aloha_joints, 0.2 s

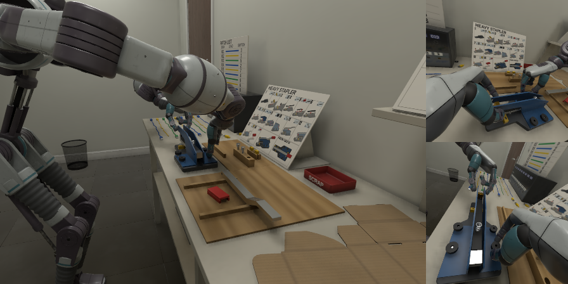R joints 106 52 -104 94 122 -50 -51, 661 -183 46, -21 4 -98, 20 98 0, 8, tips 22 37 153, 24 76 154, 9 56 79. L joints 84 54 -92 134 8 -53 128, 560 -3 103, 11 -69 -71, -99 -16 0, 17, tips 21 -32 153, 23 -84 154, 9 -55 93. Torso joints 467. Camera 534 -1143 385, 14 95 -30, 99 -14 0
[1.465, 0.939, -1.610, 2.345, 0.131, -0.932, 2.236, 0.15, 0.021, -0.032, 0.153, 0.023, -0.084, 0.154, 0.009, -0.055, 0.093, 1.849, 0.909, -1.816, 1.635, 2.131, -0.876, -0.893, 0.07, 0.022, 0.037, 0.153, 0.024, 0.076, 0.154, 0.009, 0.056, 0.079, 0.467]

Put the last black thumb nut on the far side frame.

[1.465, 0.939, -1.609, 2.345, 0.131, -0.931, 2.236, 0.15, 0.021, -0.031, 0.153, 0.023, -0.084, 0.154, 0.009, -0.055, 0.093, 1.847, 0.916, -1.817, 1.645, 2.125, -0.854, -0.872, 0.00, 0.023, 0.049, 0.150, 0.025, 0.066, 0.151, 0.009, 0.055, 0.079, 0.467]
